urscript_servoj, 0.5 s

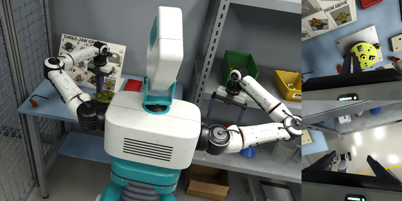R joints 107 72 -83 121 -73 107 -109, 349 -320 182, 0 0 -100, -34 -94 0, 128. L joints 104 52 -103 80 -81 90 -165, 527 352 98, 0 0 -100, -22 -98 0, 8. Torso joints 346. Base. Camera -704 -26 969, 81 5 -58, 15 -98 12
servoj([1.8720, 1.2613, -1.4463, 2.1069, -1.2693, 1.8756, -1.9003]) # right
rq_move(0) # right
servoj([1.8166, 0.9045, -1.7982, 1.4024, -1.4170, 1.5662, -2.8791]) # left
rq_move(239) # left
set_torso([0.346])
set_base([0.000, 0.000, 0.0000])

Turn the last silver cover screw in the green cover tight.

servoj([1.8118, 0.9047, -1.7930, 1.4074, -1.4216, 1.5659, -2.9555]) # left
rq_move(209) # left
set_base([0.000, 0.000, -0.0002])
